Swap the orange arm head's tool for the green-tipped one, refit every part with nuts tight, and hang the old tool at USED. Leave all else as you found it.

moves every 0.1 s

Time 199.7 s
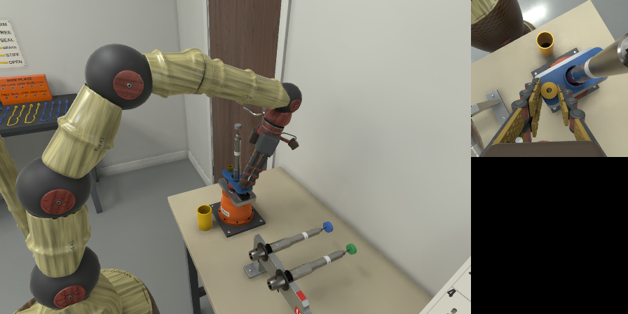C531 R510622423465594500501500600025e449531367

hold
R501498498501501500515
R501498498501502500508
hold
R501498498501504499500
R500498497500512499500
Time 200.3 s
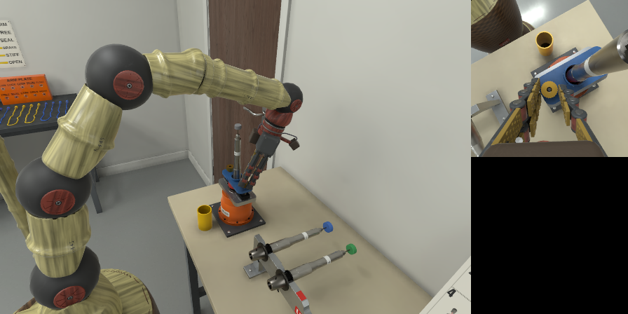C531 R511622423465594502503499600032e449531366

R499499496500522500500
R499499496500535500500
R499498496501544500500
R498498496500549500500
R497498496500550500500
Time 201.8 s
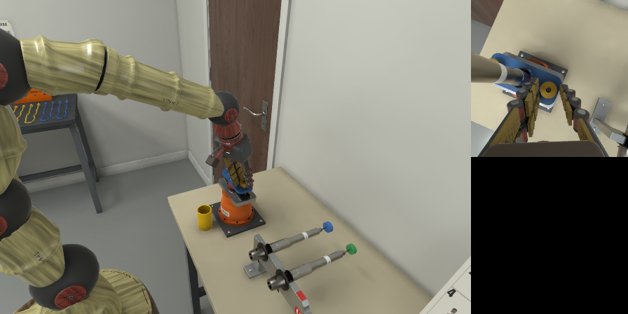C531 R508622421523594526573501431034e414522344

R498498501500539500500
R498498501500535500500
R499498501500528500500
R499499500501517500500
Re505496505
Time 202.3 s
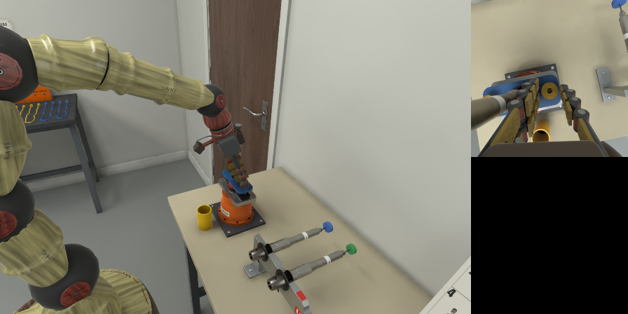C531 R507622423533594510529500404034e415522346

hold
R500498498500500500500
hold
hold
R499499499500500500482
R499499499500499500500
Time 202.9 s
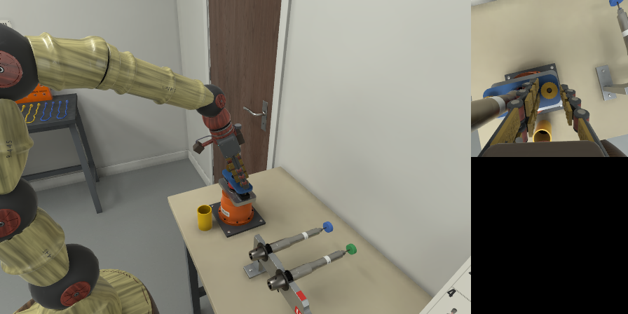C531 R507622422533594510526501403034e415521346

R500499498500498500500
R500499498500496500500
R500498498500489500500
R500498498500480500500
R501498497500470500500
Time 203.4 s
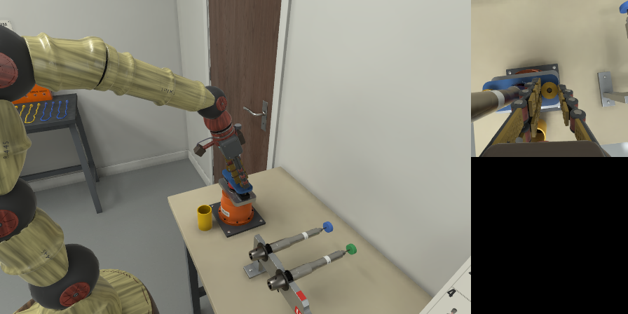C531 R507622422531594515541501409026e414521345

R501498497500464500500
R501498497500461500500
R501498497500460500500
R502498497499460499500
R502498498499457499500
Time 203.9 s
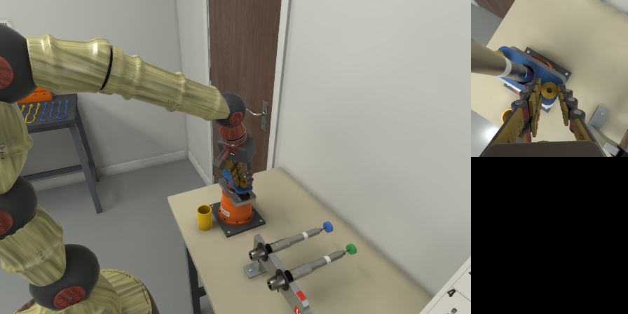C531 R508622421514594532589502455026e416521345

R502498498500454499500
R503498498500452499500
R503498499500451498500
R503498499500451498500
R502498500501450498500
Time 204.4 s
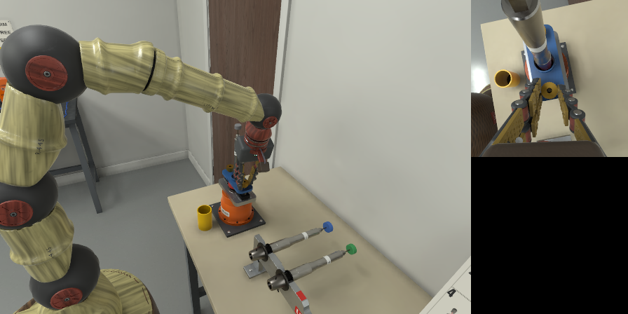C531 R510622422486594532593501538026e432524353

R502498500501450499500
R502498501501450499500
R502498501502451499500
R501499501501452499500
R501499501500459499500
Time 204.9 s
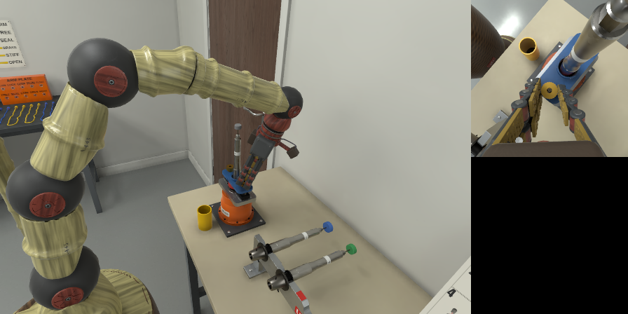C531 R510622422467594511530499595026e446529363

R501499501500469500500
R500498500501483500500
R500496499
R500495499
R500495499
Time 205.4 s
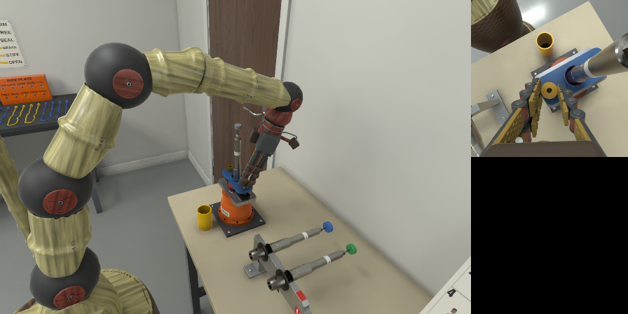C531 R510621423465594501501499600026e449531367

hold
hold
hold
R500496499
R501492498
R504487499500502500500
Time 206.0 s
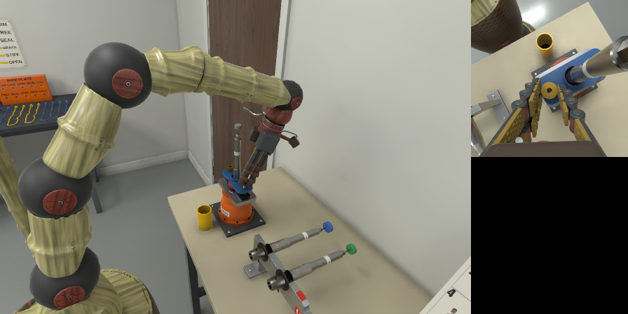C531 R510620423465594501501499600026e449530366

R507484501500506500500
R512485509500513500500
R517488518500519500500
R521499527499527500500
R521512531500533500500
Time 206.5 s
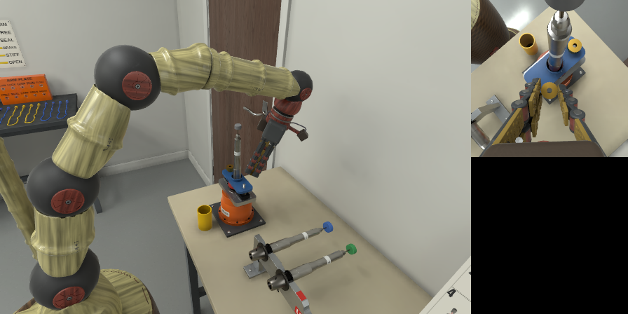C531 R518615430467594509528500596026e453532369

R519526530500536500500
R516535525501537499500
R513543521500537499500
R511547518500537499500
R511549517501537500500
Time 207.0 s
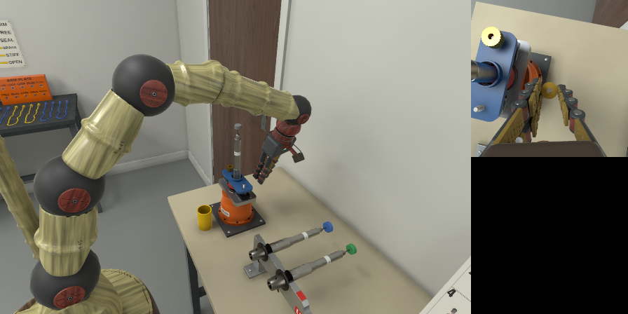C531 R526631443476594525576502565026e458536372

R511549516501536499500
R509546514500531499500
R507542511500525499500
R505535507501518499500
R503529503501511499500
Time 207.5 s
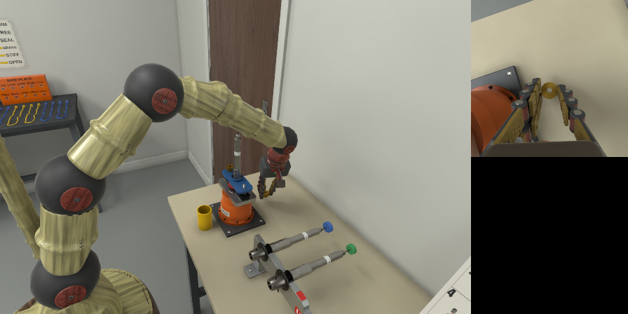C531 R532657451493594534599502515026e460541376

R500519500
R499512499500501500500
R499506498
R499503498
hold
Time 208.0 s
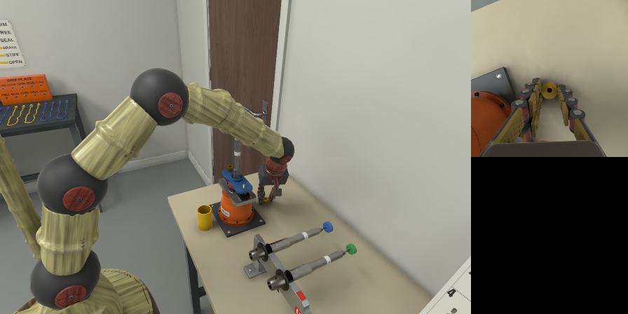C531 R532664451495594535599502511026e462543377

hold
R500500499500500500515
R500500499500500500507
hold
hold
hold
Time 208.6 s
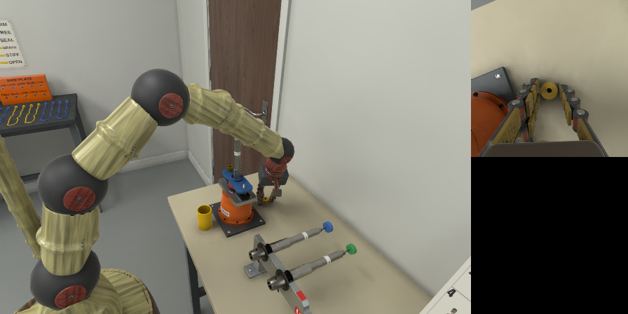C531 R532665451495594535599502511036e462543377

hold
R499495498
R499493498
R499485499499501500500
R498474500498503500500
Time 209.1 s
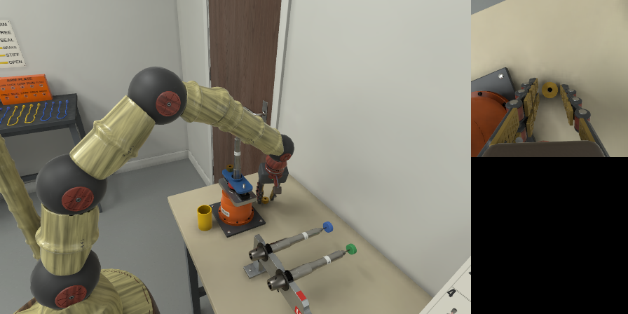C531 R532661451495594534600502510033e461542377

R495459503496508500500
R491448506492514500500
R487441510488521500500
R484438513485527502500
R482436515483531504500
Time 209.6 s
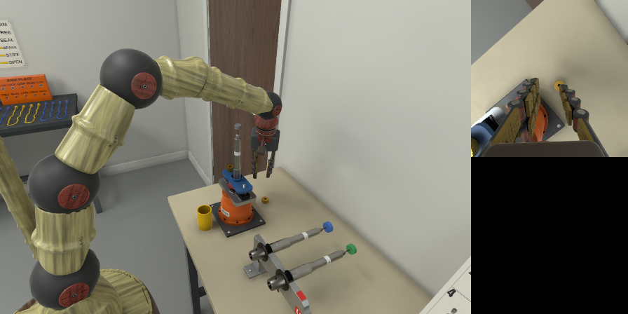C531 R526633456502599517597502476033e450534376

R481436515482533505500
R480439514482533507500
R478443511484533510500
R475456504485533512500
R470473493486533514500
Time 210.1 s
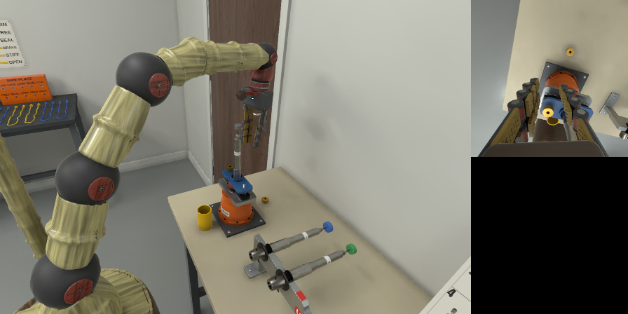C531 R514607462488599491567501426033e452538388

R466494481488531514500
R464512471491529514500
R469524468493525513500
R478529471496519511500
R488529479498511507500
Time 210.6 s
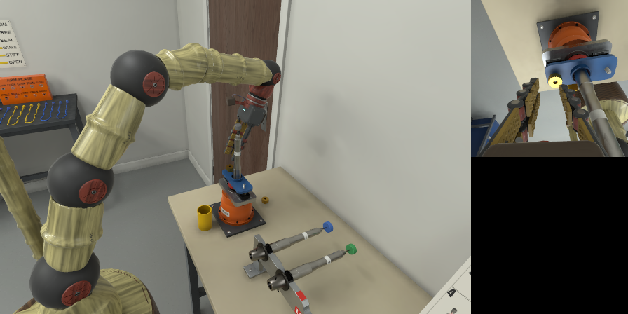C531 R500616449463592489530501405033e452536384

R496525487499505504500
R499517493
R500510496
R500503497
hold
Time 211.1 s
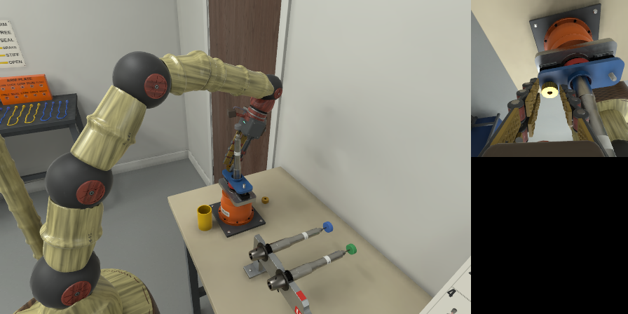C531 R499623447460591490528501404033e453537383

hold
hold
R499499499500500500467
hold
R500499499500499499500
R500498498500496499500
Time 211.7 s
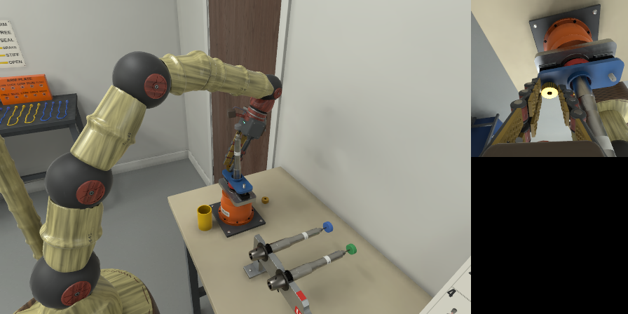C531 R499623447461591489529501404027e453537383

R499498499500488500500
R499498500500478500500
R498498501500464500500
R497498501500454500500
R497498501500449500500
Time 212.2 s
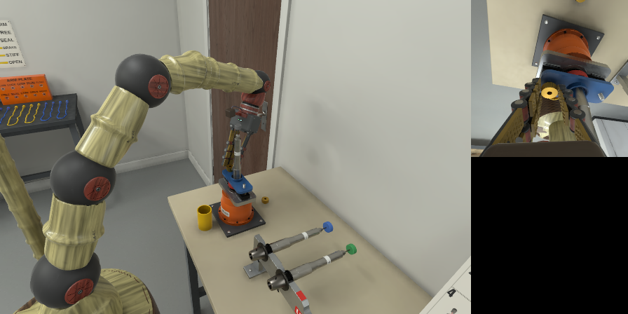C531 R499623448474591469576500435026e451539389

R496498500501449501500
R496498500501449501500
R496498499500449501500
R496498498500449501500
R496498498500449501500
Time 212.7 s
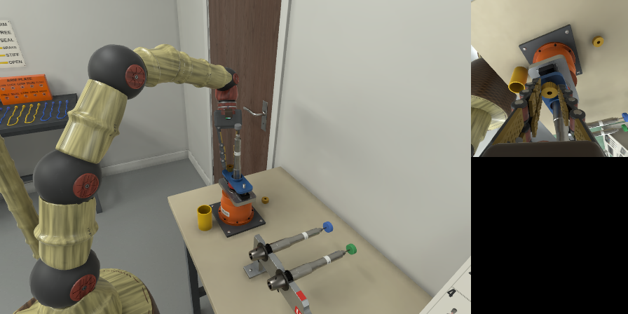C531 R497623448509592461598499521026e439535389

R496498497500449501500
R497498496499449501500
R497498496499449501500
R498498495499449501500
R498498495499449501500
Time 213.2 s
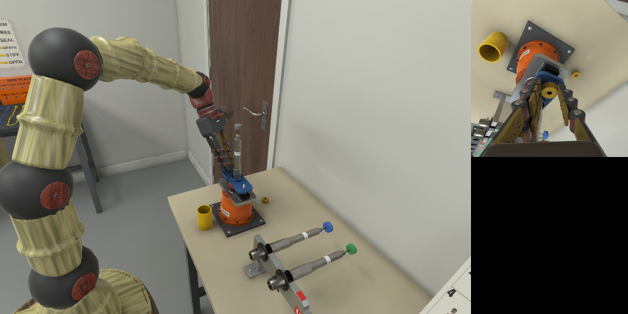C531 R495623447536591481550498586026e426526372

R499498495498449501500
R500498495498450501500
R500498495498452501500
R500498495499460500500
R500498496499470499500
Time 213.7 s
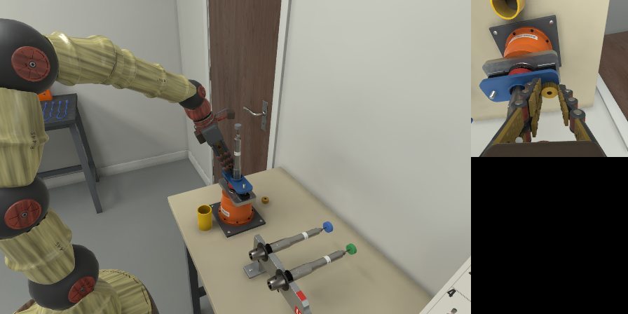C531 R495623445537591517463498593026e418522353

R500498497499483499500
hold
hold
R500498498499500499500
R500498498499500499515
R500498498499500500507
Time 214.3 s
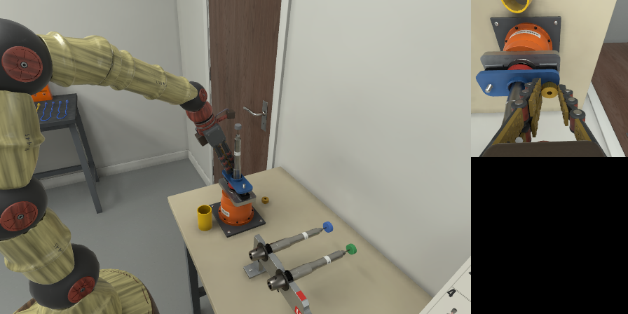C531 R495623445536591520454499589026e416521351

R500498498499501500500
hold
R500498499500503499500
R499498500500511499500
R498498501500521500500
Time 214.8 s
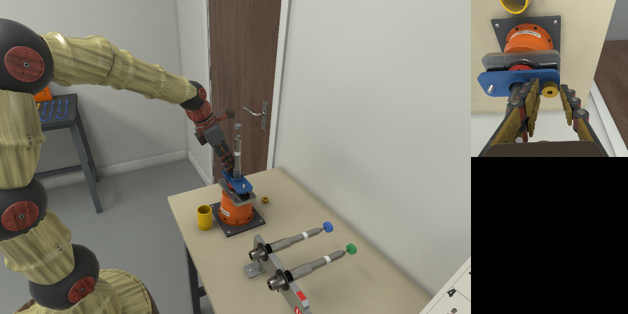C531 R495623445537591517460500592033e417521352

R499499502500533500500
R499499503500543500500
R500499503500549500500
R501498503500552500500
R502499501500552500500
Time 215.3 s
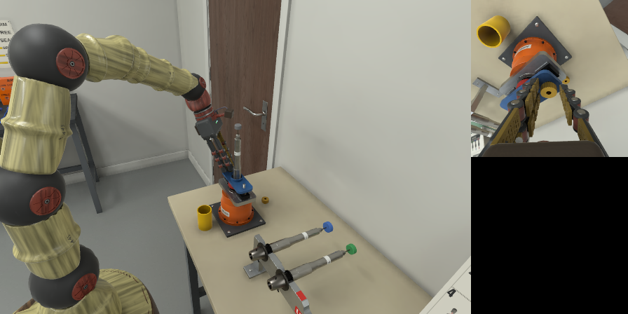C531 R495623447538592487532500595033e424525368

R502499501500552500500
R502498501500552500500
R502498501500552500500
R503499499500552500500
R504499499500552500500
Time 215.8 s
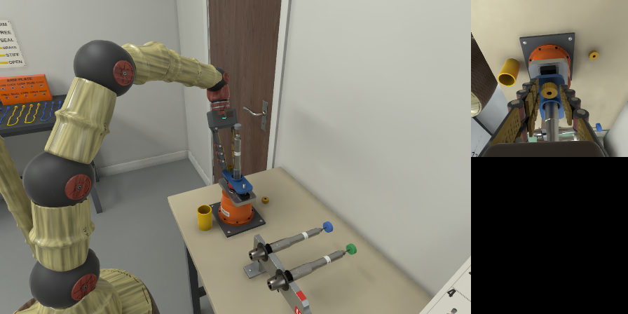C531 R496623449513592462595500531033e436533387

R504499498500552500500
R503499498500552500500
R503498497500552500500
R503498496501552500500
R503498495501552500500
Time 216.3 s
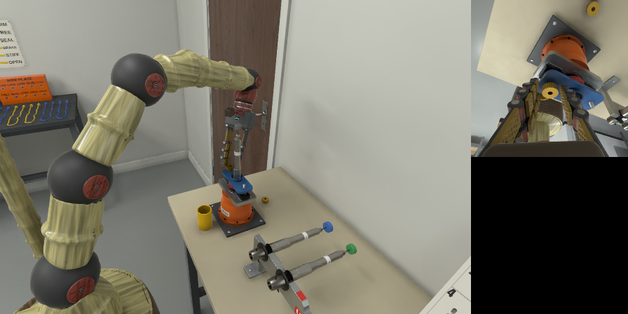C531 R498623449477592467582500443033e449539390

R502498495501551501500
R502498495501543501500
R501499496500533500500
R500499497500519500500
R500498499500508500500
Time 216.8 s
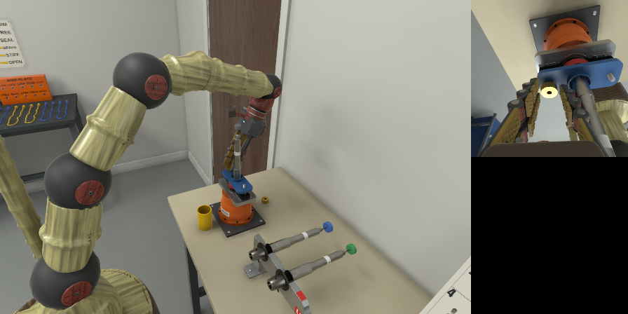C531 R499623447461591488531500405033e453537383

hold
hold
R500499498501499500483
R499498497501498500500
R499498498501497500500
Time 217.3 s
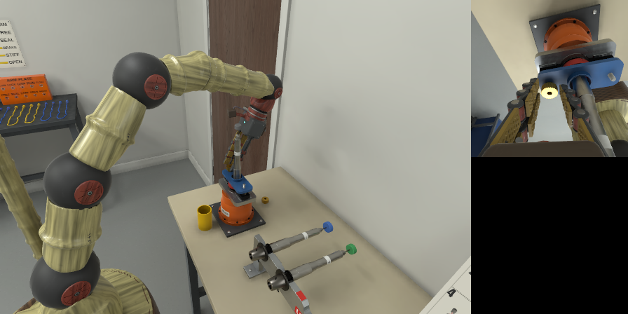C531 R499623447461591489529501404033e453537383

R499498499500496499500
R499499500500488500500
R499499500500478500500
R498499501500465500500
R498499501500455499500
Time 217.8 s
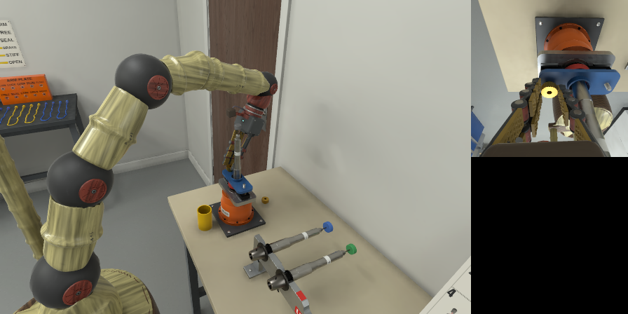C531 R499623448466592478556501417026e452538387

R497499501500449500500
R497499500500448500500
R496499499500448500500
R496499499500449501500
R496499498500449501500
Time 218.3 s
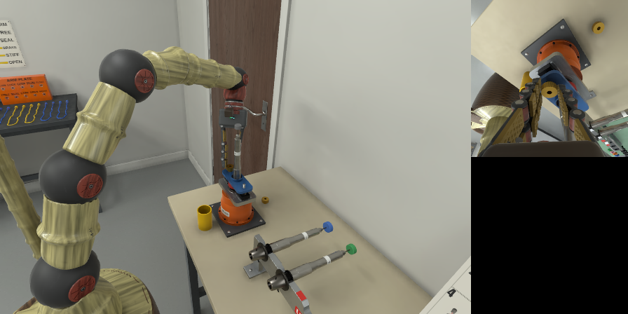C531 R497623448498592460600499494025e442536390

R496499497500449501500
R497499497500449501500
R497499496499449501500
R498499495499449501500
R498499495499449501500
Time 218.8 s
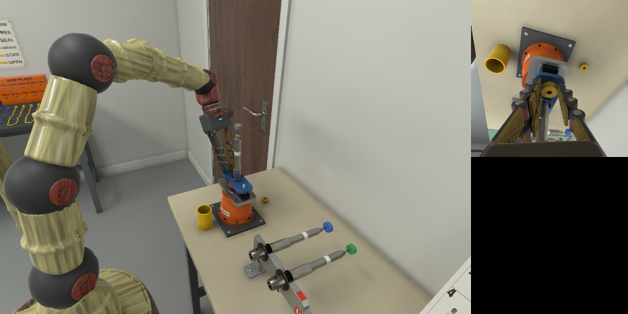C531 R496623448532591475565498576025e428528376

R499499495499449501500
R499499494498449501500
R500499494498450500500
R500499494498452500500
R501499495498460500500
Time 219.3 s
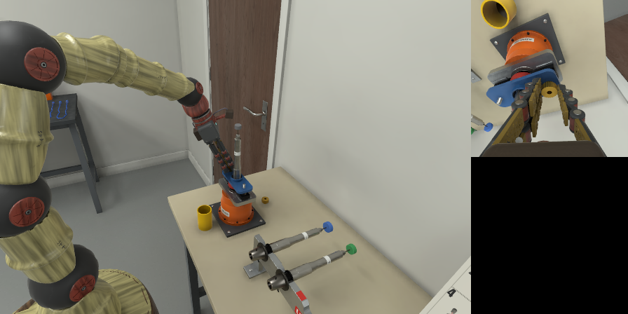C531 R495623446540591510480498598025e418522355

R501499496498470500500
R501499497498484499500
hold
hold
R500499498499501500514
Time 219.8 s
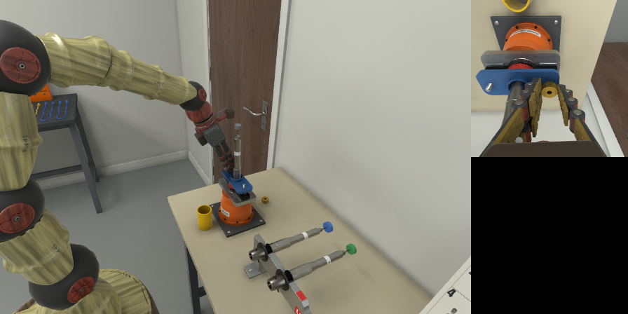C531 R495623445536591520453499588026e416521350

R500499498500501500507
R500499498500502500500
R500499498499505500500
R500498500500513501500
R499497502500522501500
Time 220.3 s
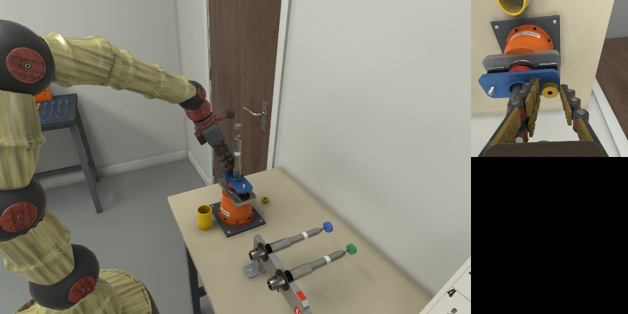C531 R496623445538591516464499593033e417522351

R499498502500534500500
R499499503500544500500
R500499503500550500500
R501498503500552500500
R502498502500552500500
